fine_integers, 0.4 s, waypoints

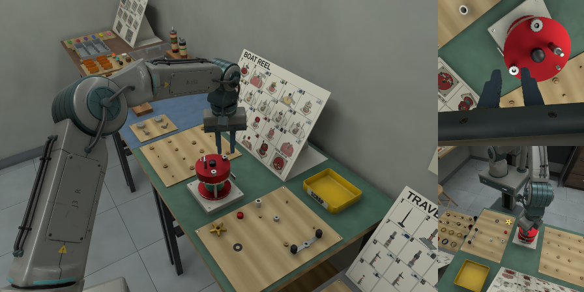R 498 450 151, -1 0 -100, -96 28 1, 25. Camera 266 -257 731, 23 76 -61, 94 -33 -5
49778,44988,15093,18784,-25083,-53,2485

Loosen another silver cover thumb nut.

49517,45544,12861,17367,-26086,-42,2485
